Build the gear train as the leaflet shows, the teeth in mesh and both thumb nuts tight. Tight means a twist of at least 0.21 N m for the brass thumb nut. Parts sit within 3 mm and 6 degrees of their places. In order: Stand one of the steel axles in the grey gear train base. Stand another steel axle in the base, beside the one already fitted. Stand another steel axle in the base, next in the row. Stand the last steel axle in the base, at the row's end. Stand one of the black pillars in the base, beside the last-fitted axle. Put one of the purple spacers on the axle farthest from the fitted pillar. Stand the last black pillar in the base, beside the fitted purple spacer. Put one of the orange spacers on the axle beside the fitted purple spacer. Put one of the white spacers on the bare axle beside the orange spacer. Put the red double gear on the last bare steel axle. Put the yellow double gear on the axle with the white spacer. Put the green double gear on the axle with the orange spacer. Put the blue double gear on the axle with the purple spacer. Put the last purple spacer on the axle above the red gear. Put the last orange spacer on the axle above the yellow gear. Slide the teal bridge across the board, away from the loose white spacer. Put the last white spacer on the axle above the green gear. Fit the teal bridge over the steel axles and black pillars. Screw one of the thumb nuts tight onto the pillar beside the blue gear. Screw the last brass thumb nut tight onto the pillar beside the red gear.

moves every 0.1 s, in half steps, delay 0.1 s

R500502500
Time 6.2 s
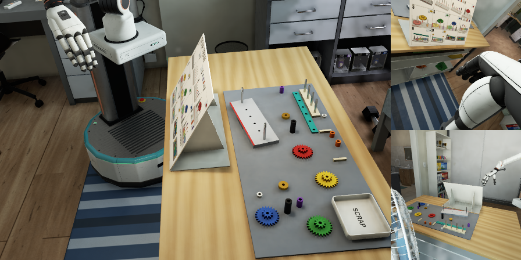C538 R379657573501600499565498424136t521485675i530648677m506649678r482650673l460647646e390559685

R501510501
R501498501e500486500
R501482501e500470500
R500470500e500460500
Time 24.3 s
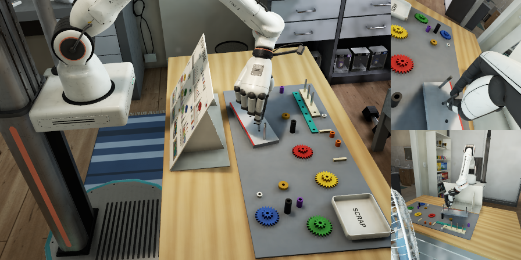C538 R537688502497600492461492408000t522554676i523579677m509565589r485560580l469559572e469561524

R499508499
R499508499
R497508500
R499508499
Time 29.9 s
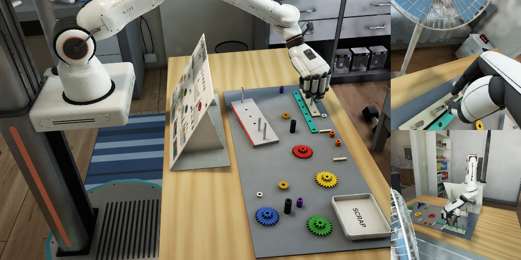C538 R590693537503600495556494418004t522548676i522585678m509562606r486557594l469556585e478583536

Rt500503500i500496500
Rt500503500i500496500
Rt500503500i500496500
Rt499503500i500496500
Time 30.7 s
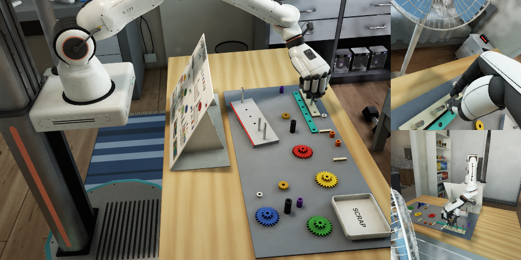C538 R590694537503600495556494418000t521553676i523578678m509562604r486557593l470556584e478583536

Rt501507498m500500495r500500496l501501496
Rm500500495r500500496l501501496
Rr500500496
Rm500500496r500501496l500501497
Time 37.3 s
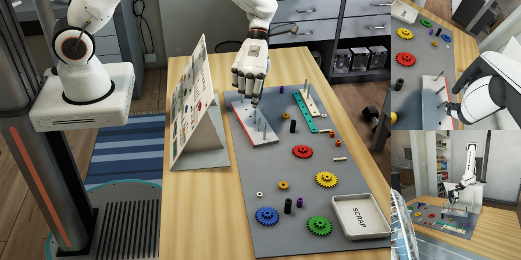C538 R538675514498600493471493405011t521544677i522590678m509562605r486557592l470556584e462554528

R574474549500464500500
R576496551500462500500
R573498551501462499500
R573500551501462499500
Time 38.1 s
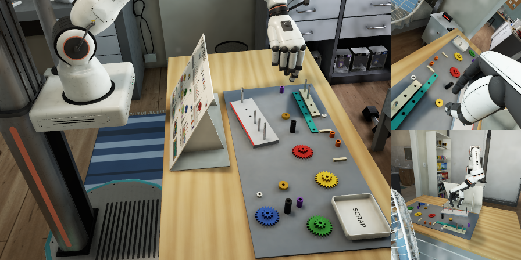C538 R569667535499600493524493403011t521544677i522590678m509562605r486557594l470555584e467564537

R577512549503460497500
R567532543503466497500
R550558535504474496500
R531566523504482496500
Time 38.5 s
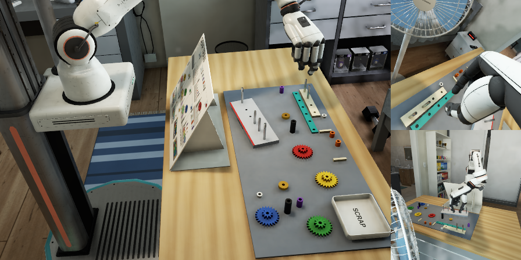C538 R585670546501600493549493413011t521544677i522590678m509562605r486557594l470555584e472573540

R515554511
R503532503
R500514500
R499502499
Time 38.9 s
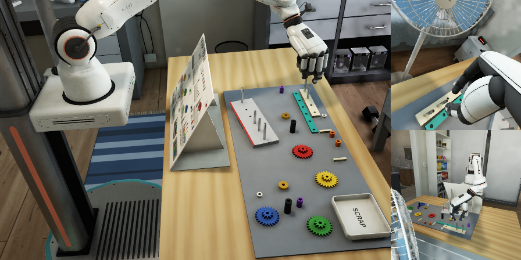C538 R589681549502600494556494417011t521544677i522590678m509562605r486557594l470555584e475580541

hold
hold
R500512497500498500500
R501526493
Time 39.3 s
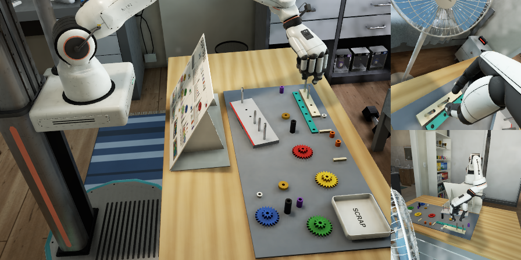C538 R589681549503600495556494417011t521544677i522590678m509562605r486557594l470555584e475580541

R500542492
R497548494
R497544497
R499534499t500502499
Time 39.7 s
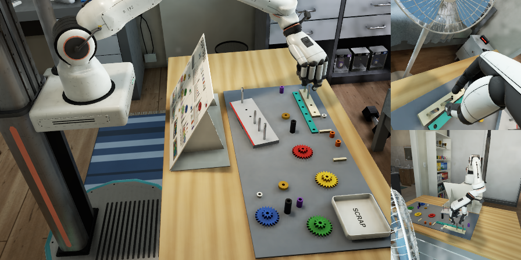C538 R589689549503600495556494418011t521544677i522590678m509562605r486557594l470555584e477584541

R499520499t500506500i500496501
R499510499i500496500
Rt500504500i501495500
Rt500505500i501494500
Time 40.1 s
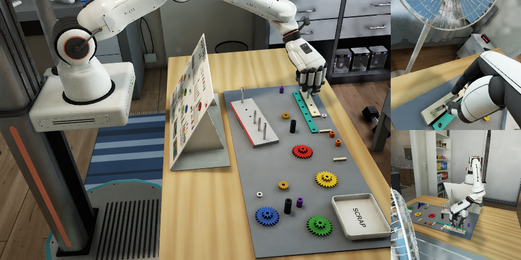C538 R589694549503600495556494418005t521548677i522587679m509562605r486557594l470555584e478587542

Rt500505500
Ri501494500
Rt500505500i501494500
Rt500501500i500497500
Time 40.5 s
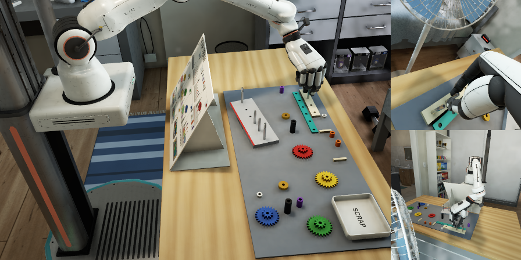C538 R589694549503600495556494418000t522553677i523581679m509562605r486557594l470555584e478587542

Rt500505498i500496498m500499499r500500499
Rt501508497i501492497m500499495r500500496l500500497
Rt501509497i501492497l501500496
R499498499t501509497m500500495r500500496
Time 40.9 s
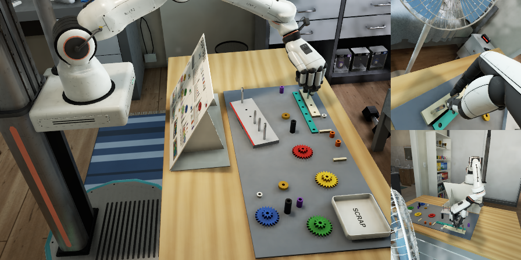C538 R589694549503600495556494418000t521554677i523579678m509562603r486557592l470555584e478587542

R499496499m500500495r500500496l501501496
R497492497i502491497r500500496
R497492497t501508498m500500496r500501496l500501497
R500492497m500500496r499501496l500501497
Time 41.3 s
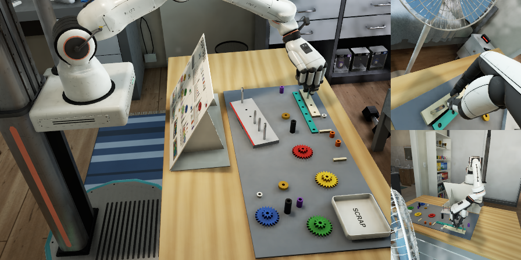C538 R589693549503600495556494418000t521555676i523579678m509562596r486557586l470556578e477586541

R500492497
R499488499i500492497m500500496r499501496l500501497
R496486499
R486480495499506499500m500501497r500502498l500501498
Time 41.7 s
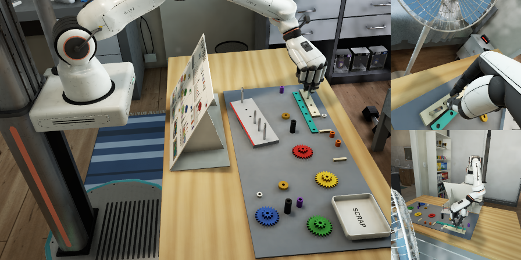C538 R590691548503600495556494418000t521554677i523579678m509562593r486558583l470558575e477585541

R471472487499512499500
R458472481500518500500m500502498r500502499l500501499
R449478475501524501500
R441488473501528501500r499502498
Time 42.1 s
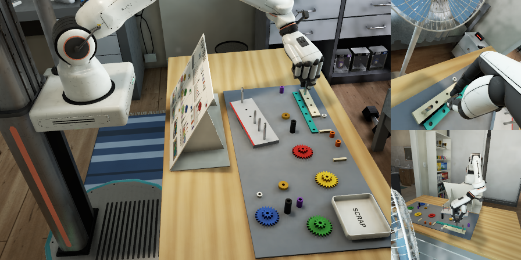C538 R584686546504600494550493414000t521554677i523579678m509563590r486559581l469559573e475579541

R437494471499530501500
R437498471499532501500
R437500471500532503500
R435500470500530503500
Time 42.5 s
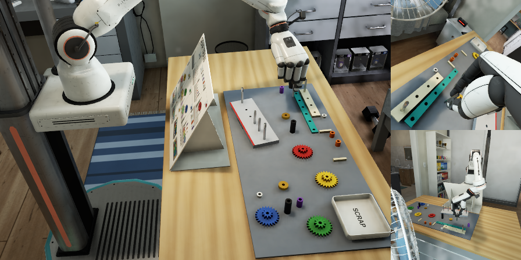C538 R572684541503600494529493405000t521554677i523579678m509564589r485561579l469559572e471571540

R434500469500530503500
R431500469499532504500
R432500470497532503500
R435500470499530501500
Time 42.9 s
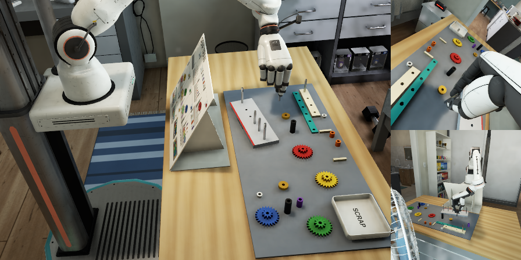C538 R558683534501600494507494400000t521554677i523579678m509564589r485561579l469559572e468565538

R435498470500530503500
R435500470500530503500
R437502471500530503500
R444508473500528503500
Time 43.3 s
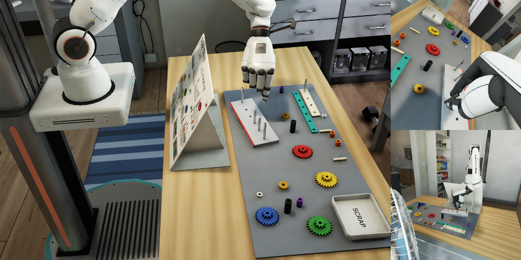C538 R542683528500600494482494402000t521554677i523579678m509564589r485561579l469559572e464559535

R451514477500524503500
R464522483500516503500
R480528490499510501500
R491524495
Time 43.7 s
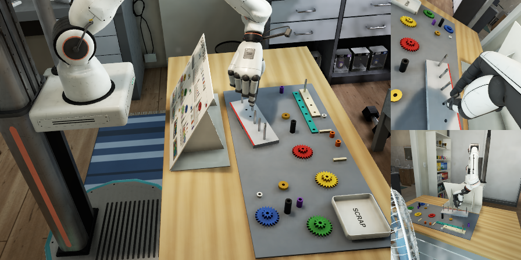C538 R534685524498600494468494405000t521554677i523579678m509564589r485561579l469559572e464558533

hold
hold
R497500497
R497502497
R496502496501500501500
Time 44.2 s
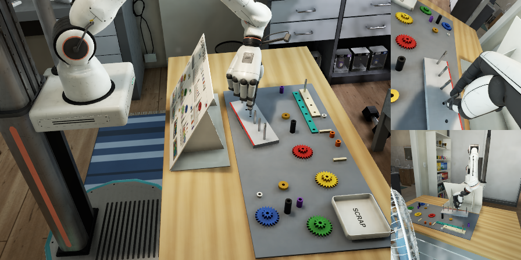C538 R533688523498600494466493406000t521554677i523579678m509564589r485561579l469559572e465560534

R497506497
R497508497
R499508499
R499506499t502509497i501493498
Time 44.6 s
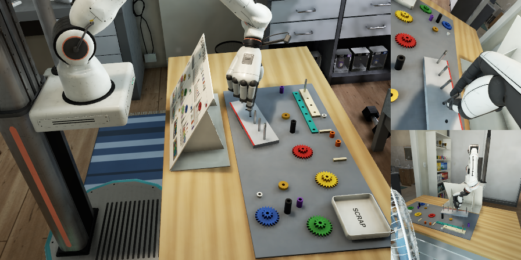C538 R532690523497600494466493406000t521554677i523579678m509564589r485561579l469559572e466560534

R499506499
R499508499
R499508499
R500506497
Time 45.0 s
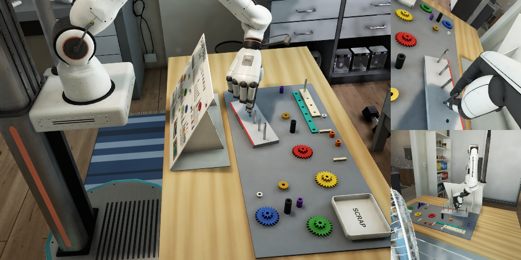C538 R532691523497600494466493406000t521555676i523579678m509564589r485561579l469559572e466561534

R500506497
R499508499t502508498
R499508499t501503499i501497499
R499506499t500499500i500501500
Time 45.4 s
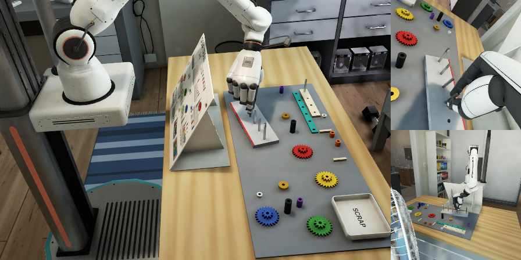C538 R533692523497600494466493406000t522555676i523579678m509564589r485561579l469559572e467562534

R499504499
Rt500499500i499502500
Rt500498500i499502500
Rt500496500i499504500
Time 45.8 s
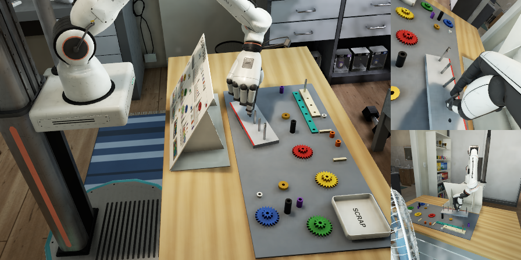C538 R533693523497600494466493406000t521553677i523581679m509564589r485561579l469559572e467562534

Rt500491500i499508500m500497505r500498506l501497504
Rm500499505r500498505l500498504
Rm499499510r500497510l501498508
Rm499500505l501499505
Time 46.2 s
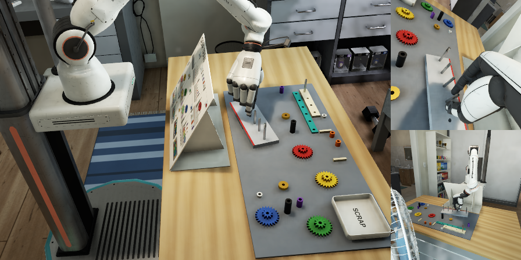C538 R533693523497600494466493406009t521545677i522588678m510562593r485559584l469557576e467562534

R497492497m500497507r500500505l501500502
R499472499m500498505r500500503l501500502
R500446500m500499505r500500503l501499503
R504422501500498500500l501499504
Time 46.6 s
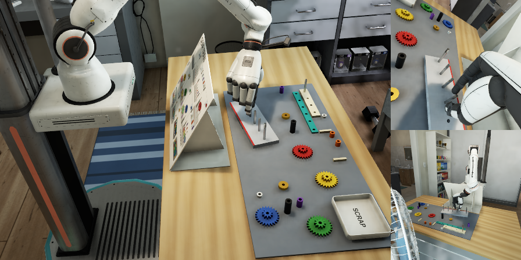C538 R533690523497600494466493406010t521544677i522590679m509560601r486558591l469556581e466561534

R517410511500490500500m500501502r500500502
R538416527500480500500m500501502
R558438540500472500500m500502502
R570468548500466500500
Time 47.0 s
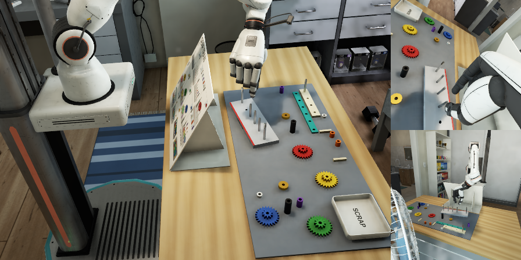C538 R537672526498600494474494404010t521544677i522590679m509561604r486557594l470555584e460553533

R576490551500464500500
R577498549499462499500
R577500552500460497500
R576502553500460497500
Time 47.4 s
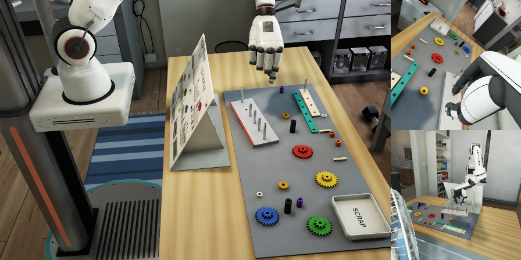C538 R555667538499600493504493400011t521544677i522590679m509562606r486557594l470555584e464561539

R579502553500460497500
R579502551503460497500
R578502548503460497500
R578506548503462497500
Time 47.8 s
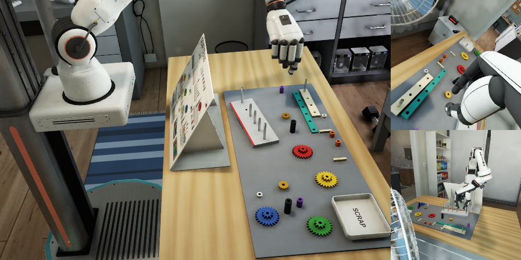C538 R570667548500600493529493405011t521544677i522590679m509562606r486557594l470555584e468567542

R574524546503464497500
R562552538501470496500
R542566525503478494500
R520560513
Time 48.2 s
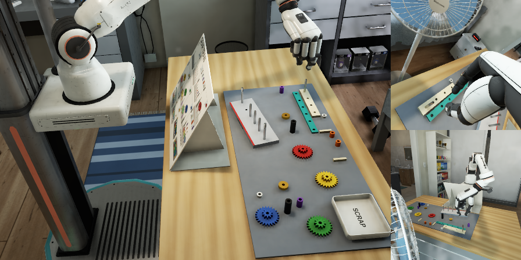C538 R586672558501600493552494415011t521544677i522590679m509562606r486557594l470555584e473580545

R506540505
hold
R497506500501498499500
R499500499
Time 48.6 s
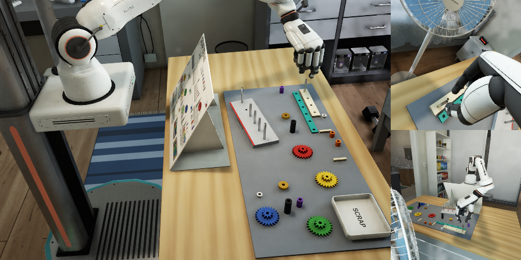C538 R589681560503600494556494417011t521544677i522590679m509562606r486557594l470555584e475585546

hold
R498508496
R498522496
R498536496
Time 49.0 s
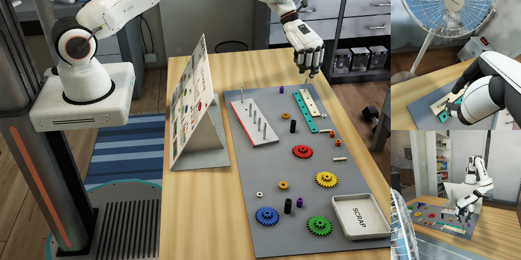C538 R589681560503600495557494418011t521544677i522590679m509562606r486557594l470555584e475585546

R499544499
R499544499
R499538499
R497526497t500505500i501493500
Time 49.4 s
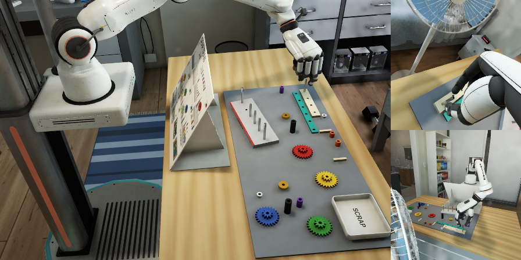C538 R589690560503600495557494418011t521544677i522590679m509562606r486557594l470555584e476590546

R497514497
Rt500505500i501493500
Rt500504500i501493500
R499502499t500504500i501493500
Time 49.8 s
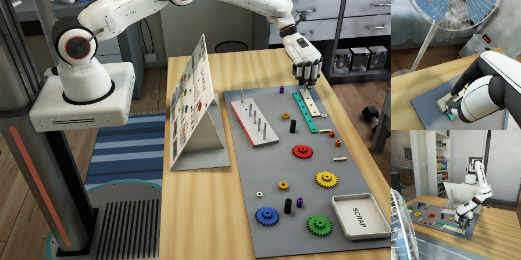C538 R589694560503600495557494418003t521548677i523583679m509562606r486557594l470555584e477592547

Rt500504500i501493499
Rt500505500i500494499
Rt500503499m500500499r500500499
Rt501507497i501492497m500500496r500500496l500501497
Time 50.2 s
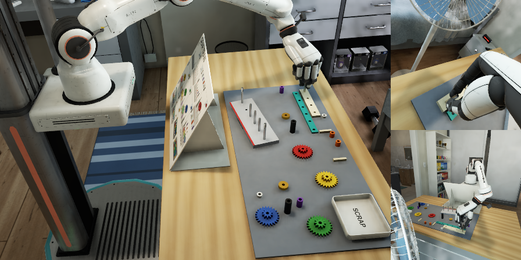C538 R589694560503600495557494418000t521551677i523577679m509562606r486557594l470555584e477592547

Rt501508497i502490496m500499495l501501496
Rt501510497i502490497m500500495r500500496
R497498500m500500495r500500496l501501496
R496496499m500500496r500500496
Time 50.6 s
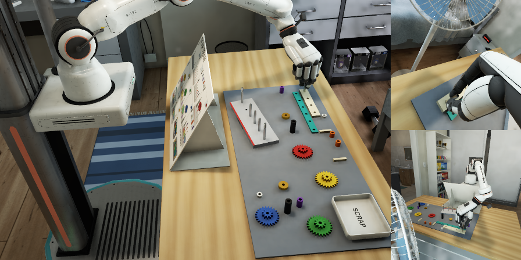C538 R589694560503600495557494418000t521552676i523576678m509562601r486557590l470556581e477592547

R497494497m500500496r500501496l500501497
R500492497m500500496r500501496l500501497
R499490499
R499490499m500500496r500501496l500501497
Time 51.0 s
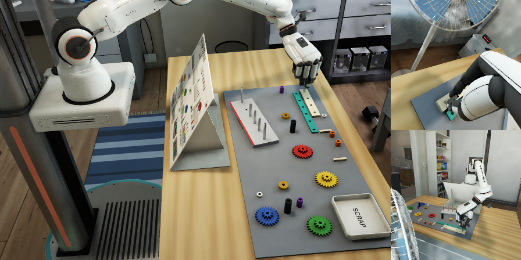C538 R589693560503600495557494418000t521552676i524576679m509562595r486558585l470558577e477591547

R499488499
R497484497m500501497r500501497l500501497
R490480493500504500500
R474474487500512500500t502509498m500502498r499502498
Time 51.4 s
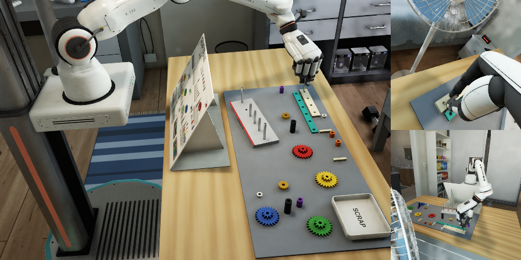C538 R588690560503600495556494418000t521552676i524576679m509563591r486559581l469559573e476588546

R458474483500518500500
R448478477500524500500
R441486473499530501500
R437494471499532501500
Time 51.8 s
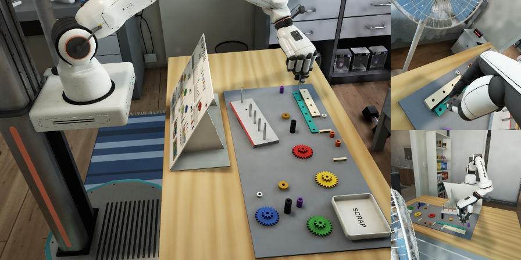C538 R581685557504600495546494411000t521552677i524576679m509564589r485560579l469559572e473581546

R434496472499532501500
R432496467500532503500
R432496467500532503500
R435498467500532503500
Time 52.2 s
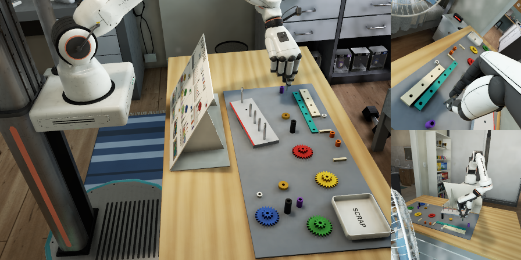C538 R568683550503600494524494403000t521552677i524576679m509564589r485561579l469559572e470573545

R434500469499532504500
R431502469499532504500
R431500469499532501500
R432498470499534501500
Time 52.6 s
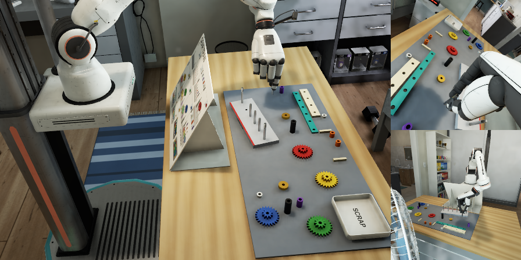C538 R553683544501600494500494400000t521552677i524576679m509564589r485561579l469559572e467567543

R434500472500534503500
R439502471500532503500
R442506471500528503500
R444512475499526504500
